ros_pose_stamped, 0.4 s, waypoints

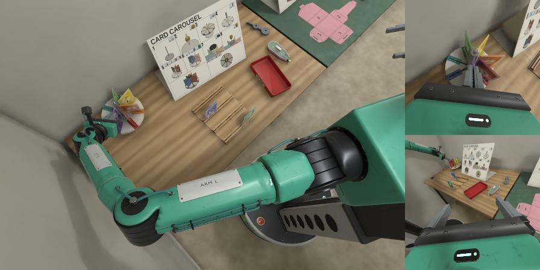R 400 -342 1037, 35 87 -35, 92 -39 -5, 110. L 517 743 897, 70 -32 -64, -41 -91 0, 2. Base. Camera 45 525 1767, 31 -10 -95, -32 -95 0
right_pose: {position: {x: 0.4001, y: -0.3419, z: 1.0373}, orientation: {x: -0.692, y: -0.443, z: -0.463, w: 0.333}}
right_gripper: {position: 0.1100}
left_pose: {position: {x: 0.5168, y: 0.7425, z: 0.8970}, orientation: {x: 0.885, y: -0.190, z: 0.415, w: 0.091}}
left_gripper: {position: 0.0022}
base: {forward: 0.0000, left: 0.0000, turn_left: 0.000}

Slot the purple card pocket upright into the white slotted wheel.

right_pose: {position: {x: 0.4001, y: -0.3418, z: 1.0373}, orientation: {x: -0.692, y: -0.443, z: -0.463, w: 0.333}}
left_pose: {position: {x: 0.5173, y: 0.7428, z: 0.8901}, orientation: {x: 0.885, y: -0.189, z: 0.415, w: 0.091}}
left_gripper: {position: 0.0003}
